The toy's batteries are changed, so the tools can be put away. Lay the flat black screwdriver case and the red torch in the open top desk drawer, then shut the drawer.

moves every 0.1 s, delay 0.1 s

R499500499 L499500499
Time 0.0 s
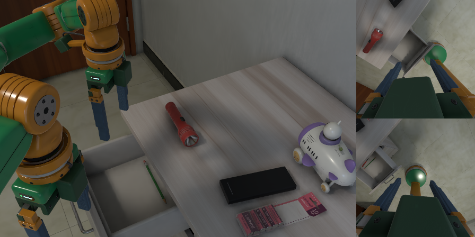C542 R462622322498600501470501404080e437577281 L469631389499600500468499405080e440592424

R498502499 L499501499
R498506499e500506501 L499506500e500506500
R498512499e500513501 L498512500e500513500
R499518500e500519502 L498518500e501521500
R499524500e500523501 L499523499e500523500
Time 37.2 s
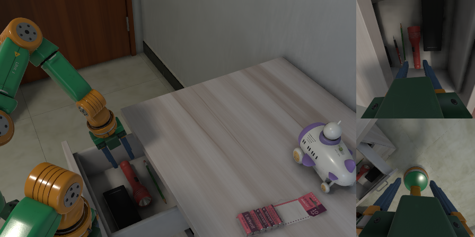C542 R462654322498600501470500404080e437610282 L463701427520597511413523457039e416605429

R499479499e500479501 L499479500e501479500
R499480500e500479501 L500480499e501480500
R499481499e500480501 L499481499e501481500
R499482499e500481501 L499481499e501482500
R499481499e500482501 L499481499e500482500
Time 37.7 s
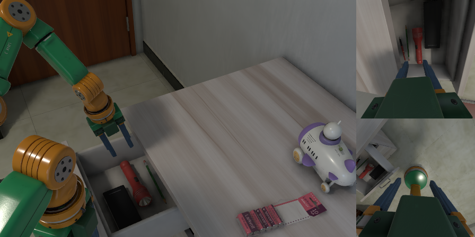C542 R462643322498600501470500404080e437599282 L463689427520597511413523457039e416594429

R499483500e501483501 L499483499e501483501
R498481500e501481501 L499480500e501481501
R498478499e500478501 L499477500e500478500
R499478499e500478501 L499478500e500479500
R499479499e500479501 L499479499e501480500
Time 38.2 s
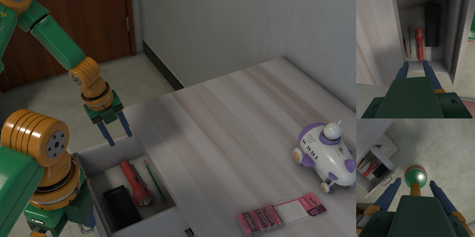C542 R462632322498600501470500404080e437586282 L463678427520597511413523457039e416581429

R499480500e500479501 L499479499e501480500
R499480499e500480501 L499479499e501480500
R498482499e501482501 L499483499e502482501
R498487499e501485500 L499488499e503486501
Re501491500 L499493500e502492501
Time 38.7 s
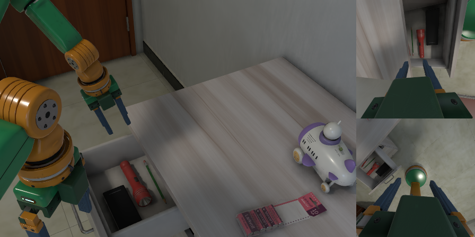C542 R462622322498600501471500404080e437577281 L463668427520597511413523457039e417572429

hold
L499499499
hold
hold
L495501498501500499461
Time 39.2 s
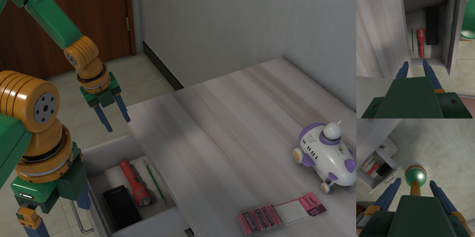C542 R462621322498600501470500404080e437576281 L463667427520597511413523457039e417571429

L490503495501501498500
L485505492501502498500
L481507491501502497500
L476510488502502496500
L473513485502503496500
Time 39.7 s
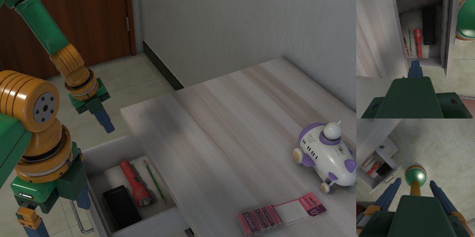C542 R462621322498600501470500404080e437576281 L457670424525596513413528459000e414571430

L472515484502504495500
L473516483503504495500
L473517482503504495500
L474518482503504495500e506522504
L475518484503504495500e540523502
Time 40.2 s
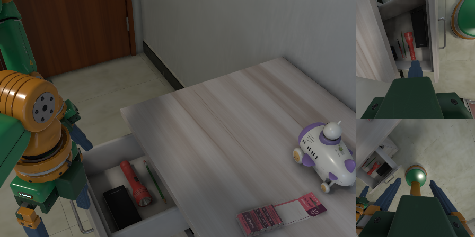C542 R462621322498600501470500404080e437576281 L443678416535592516414538466000e408579431

L476518483503504495500
L478519478501503494500
L480519477501503494500e543563476
L480522478502503493500e517563474
L481525480502503493500e497557474
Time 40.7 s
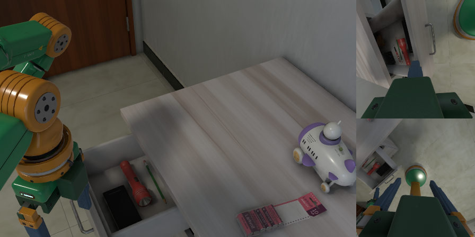C542 R462621322498600501470500404080e437576281 L432689406548586517418551474000e434609423

L489528483503503492500e487545478
L498530487503503491500e482534481
L504531490503503491500e481527483
L508530491503503492500e484523483
L510526492503502493500
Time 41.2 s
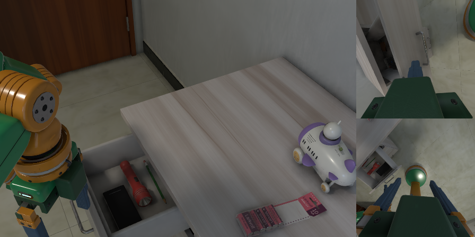C542 R462621322498600501470500404080e437576281 L431705399563575518427566481000e425628412

L510521494502502494500
L508515496501501496500
L506510498501501498500
L503505499
L501502500500500500500
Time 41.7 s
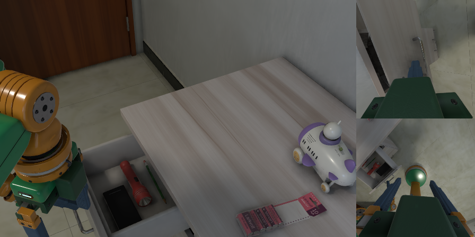C542 R462621322498600501470500404080e437576281 L436712397569570518432572485000e422633406

L499500500
hold
hold
L500500500
hold
L501499501
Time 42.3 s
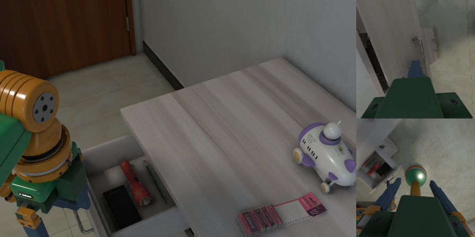C542 R462621322498600501470500404080e437576281 L436712397569570518432572484000e422633406

L502499501
L502500502
L503500502
L504499502
L505499503
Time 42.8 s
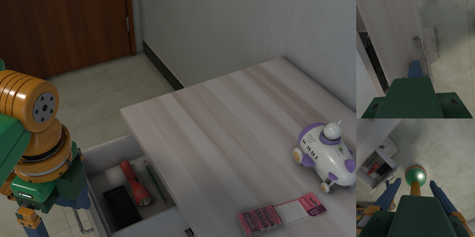C542 R462621322498600501470500404080e437576281 L437712398569570518432571484000e423632407

L508499504
L508500504
L508500504
L508499504
L509499505
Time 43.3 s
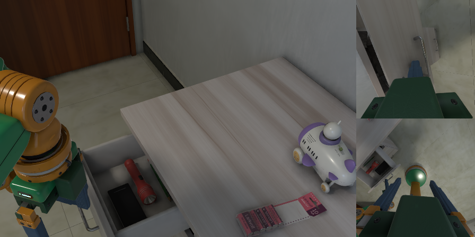C542 R462621322498600501470500404080e437576282 L441712400569570518432571484000e425630409

L510499505
L509500505
L509500505
L509500505
L510499506
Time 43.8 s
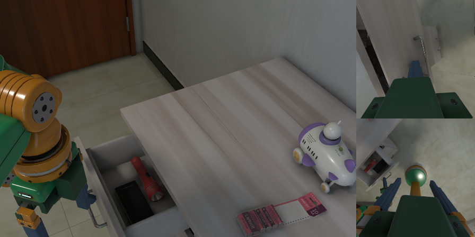C542 R462621322498600501470501404080e437576282 L446712403569570518432571484000e427628410

L509499505
L509499504
L509499504
L509499504
L509499504
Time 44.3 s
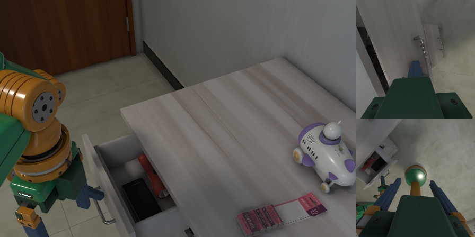C542 R462621322498600501470500404080e437576281 L451712405569570518432571484000e429626412

L509499505
L510499505
L510499504
L510499504
L510500504
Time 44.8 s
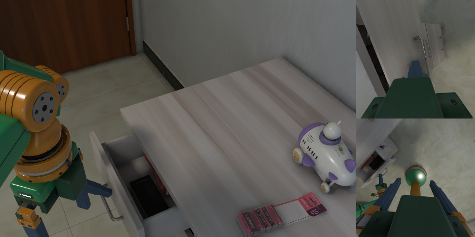C542 R462621322498600501470500404080e437576281 L456712408569570518431571484000e431624413

L510500505
L510500505
L509499505
L509499505
L509499505
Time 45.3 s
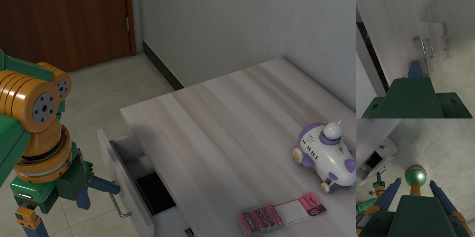C542 R462621322498600501470500404080e437576281 L461713410569570518432571484000e432623414

L509500506
L509500505e505498499
L509500505e506498498
L510499505
L510499505
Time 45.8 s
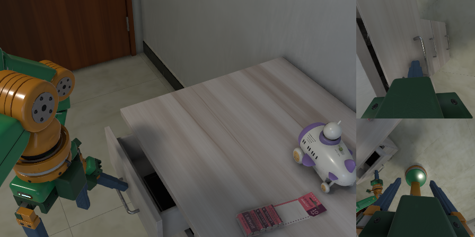C542 R462621322498600501470501404080e437576281 L466713413569570518432571484000e434622414

L509499504
L509499505
L509499505
L509499505
L509499505
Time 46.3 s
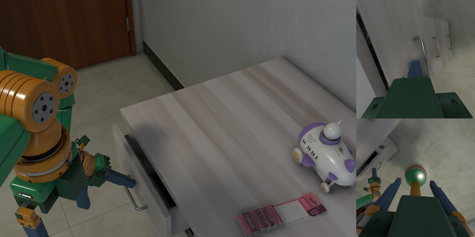C542 R462621322498600501470501404080e437576281 L471713416569570518432571484000e436620414

L509499505
L509499505
L509499505
L509499504
L509500504
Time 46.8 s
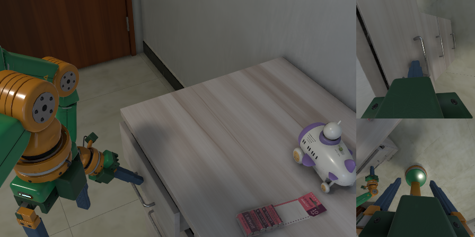C542 R462621322498600501470501404080e437576281 L476712418569570518432571484000e437619414

L509499504
L508499504
L507499504
L506499503
L505498502
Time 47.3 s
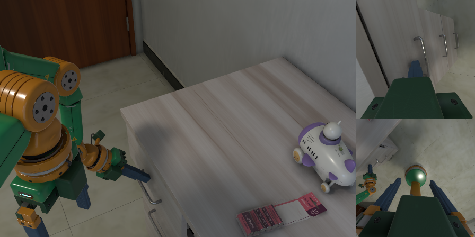C542 R462621322498600501470501404080e437576281 L480713420569570518432571484000e437619414

L505498502
L505498503
L505499502
L504499502
hold
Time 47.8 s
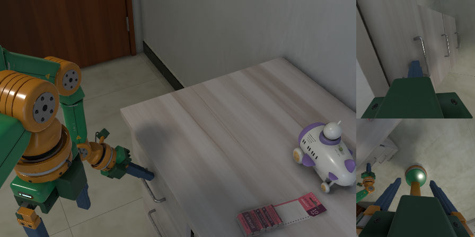C542 R462621322498600501470501404080e437576281 L483712422569570518432571484000e438619414

L501499501
L501499501
hold
L500499500
hold
